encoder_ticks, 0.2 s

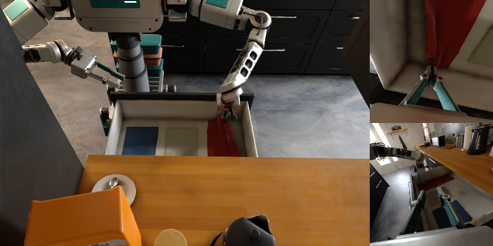R joints 61 46 -71 134 -129 39 3, 432 31 1035, 23 90 -36, 97 -26 -2, 36. L joints 70 71 -89 100 121 -108 -117, 400 502 789, -31 4 -95, 0 -100 -4, 2. Torso joints 288. Camera 1275 317 1791, -63 -1 -77, -1 100 0
2742,2570,1245,3569,577,2493,2084,36,2841,2860,1034,3184,3420,823,722,2,288

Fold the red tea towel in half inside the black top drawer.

2742,2570,1245,3569,578,2493,2084,36,2822,2860,1032,3144,3406,831,683,5,288
